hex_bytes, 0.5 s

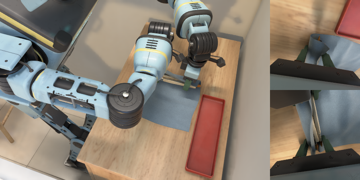R 87 756 656, 5 100 -2, -35 -1 -94, 46. L 198 755 614, -8 100 3, -35 1 -94, 45. Base. Camera 771, -1 79 61, 100 1 0

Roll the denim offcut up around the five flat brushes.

8008008008008008009A98008008008008008009B0800800800
